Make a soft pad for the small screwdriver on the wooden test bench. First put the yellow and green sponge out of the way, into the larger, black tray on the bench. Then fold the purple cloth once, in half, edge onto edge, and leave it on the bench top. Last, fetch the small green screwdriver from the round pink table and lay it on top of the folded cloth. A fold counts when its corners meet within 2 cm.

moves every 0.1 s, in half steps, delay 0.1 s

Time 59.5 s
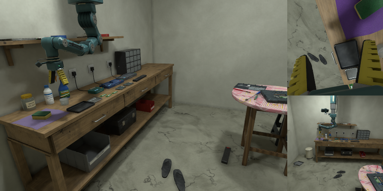C520 R371566494500600500411500545092e398520563

hold
B500504495
B500514482
B500527465
B499540450
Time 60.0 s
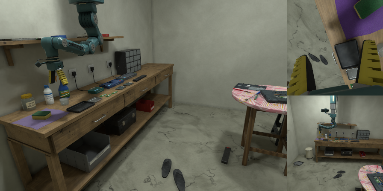C520 R371566494500600500412500548092e400520562

B497549439
B494553433
B492552433
B491547439
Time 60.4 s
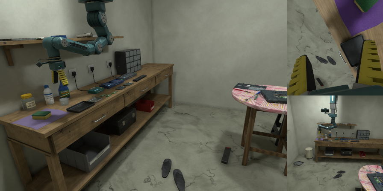C520 R375566492500600500423500563092e414520554

B490538450
B492526465
B496512482
hold
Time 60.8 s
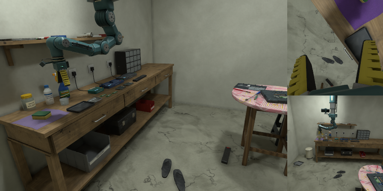C520 R379566492500600500432500573092e428520548

hold
hold
hold
hold
R488492500499508502500
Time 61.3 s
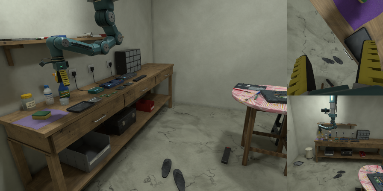C520 R379566493500600500432500573092e428520548

R473482503495516504500
R452470502492528509500
R437460505493540512500
R421450505493548517500
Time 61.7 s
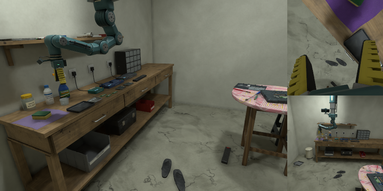C520 R373563493497600497441500580092e427519547

R414444505492552518500
R413444507493554519500
R413444507495554520500
R420448507498548520500
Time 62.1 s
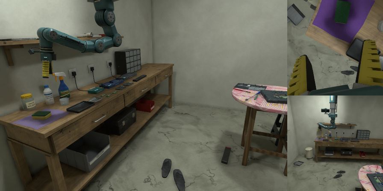C520 R356552494483598495474500597092e421516542

R430454506499542518500
R449468505499532513500
R466478503499520509500
R485490503501510505500
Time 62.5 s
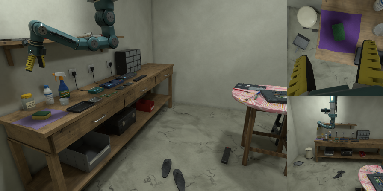C520 R341542495471596501505500600092e414512537

R496496500
hold
hold
hold
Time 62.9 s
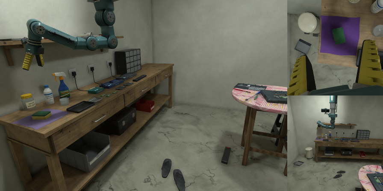C520 R339541496469595503510500600092e413512535

R500506500
R500514500e498516499
R500524500e498526499
R500530500e498534499
R500538500e498540499
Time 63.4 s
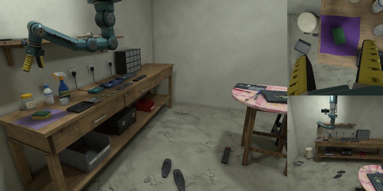C520 R339544496469595503510500600092e413515535

R500548500e500548500
R500554500e500550500
R500556500e502550501
R500552500e500548500
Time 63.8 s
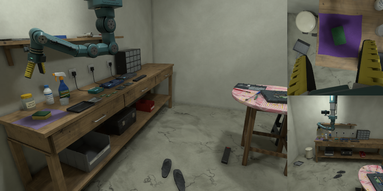C520 R339554495469595503510500600092e413524535

R500548500e500546500
R500544500e500544500
R500544500e500544500
R500542500e498544499
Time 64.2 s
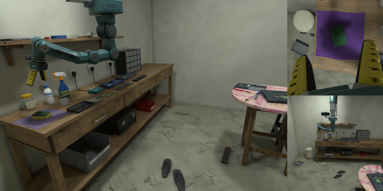C520 R339564496469595503510500600092e413535536

R500542500e498544499
R500544500e500544500
R500542500e500542500
R500544500e500542500
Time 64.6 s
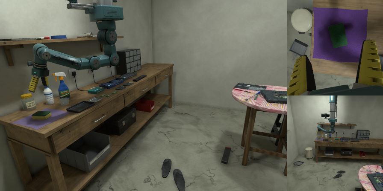C520 R339574495469595503510500600092e413544536

R500540500e500540500
R500538500e498540499
R500538500e498540499
R500542500e500542500
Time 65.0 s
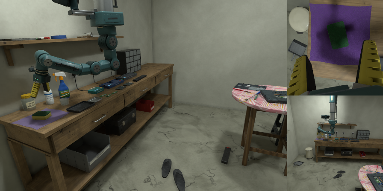C520 R339582495469595503510500600092e413553536

R500542500e500540500
R500540500e500540500
R500540500e500540500
R500542500e500540500
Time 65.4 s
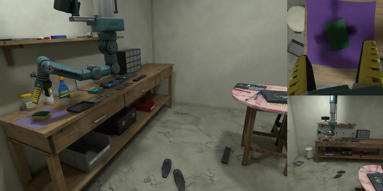C520 R339591495469595503510500600092e413561536

R500540500e500538500
R500536500e500536500
R500534500e500534500
R500532500e498534499
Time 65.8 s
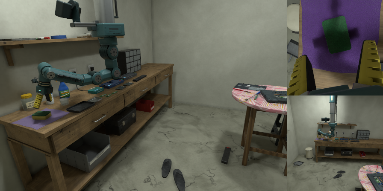C520 R339599495469595503510500600092e413570536

R500526500e498532499
R500518500e497526498
R500508500
hold
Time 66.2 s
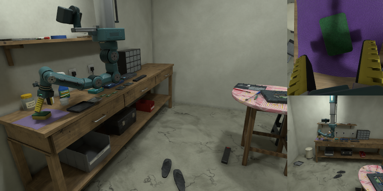C520 R339605495469595503510500600092e413576535

hold
hold
hold
R483500506
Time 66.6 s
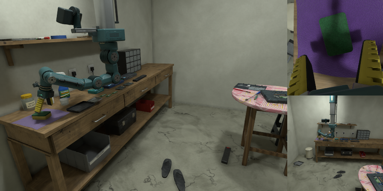C520 R339605495469595503510500600092e413577535

R466498515501502498500
R458496517
R461496515498502499500
R479498509
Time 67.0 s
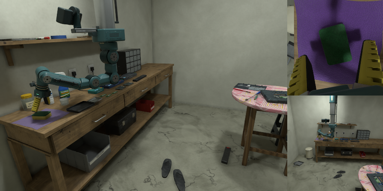C520 R332605498470595504511500599092e409575534

R492498502
hold
hold
R500514500
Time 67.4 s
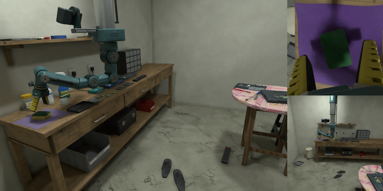C520 R330604499470595503511500599092e407574534

R500528500502500501495
R502540501
R500540500500500500493
R500538500
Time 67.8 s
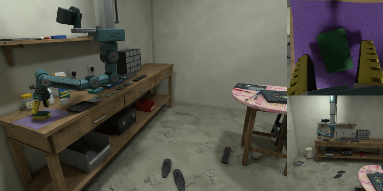C520 R330610499470595504511499599086e408576535

R500530500
R500518500
hold
hold
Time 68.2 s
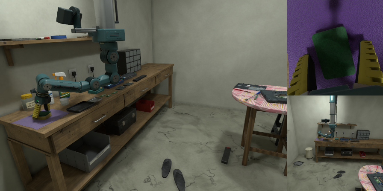C520 R330616499470595504511500599085e408579535

R500500500499500502465
hold
hold
hold
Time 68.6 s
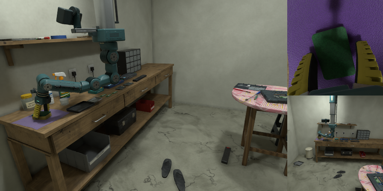C520 R330616499469595503511500599070e409579536

hold
hold
hold
hold
R505482503
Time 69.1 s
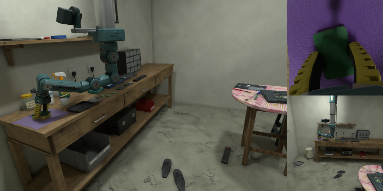C520 R330616499469595503511500599053e409579536

R512460507501498498500
R526442515500490500500
R541444526500480500500
R560466540500462500500
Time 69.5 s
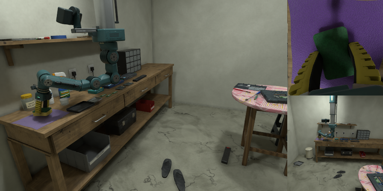C520 R333608500469595502508500600053e410578537

R573492545501448498500
R581508552501440498500
R581510552501438498500
R583510553501438498500
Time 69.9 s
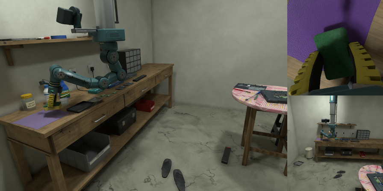C520 R347605509470595492474500597053e422581549

R584510551501438498500
R584510551501436498500
R582508550501438498500
R575508546501444498500
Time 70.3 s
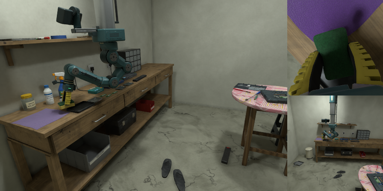C520 R365606520477595480434500575053e438584564

R565508540501452498500
R547506530500464500500
R530504520500476500500
R516504509501488498500
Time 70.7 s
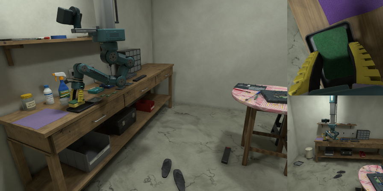C520 R378607529484595473413499549053e449585572

hold
hold
hold
hold
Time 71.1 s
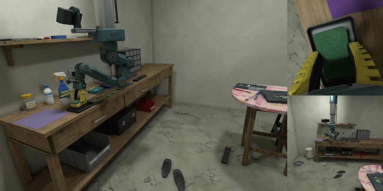C520 R380608530486595473410500544053e450586573

hold
hold
R499500502
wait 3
R500516500
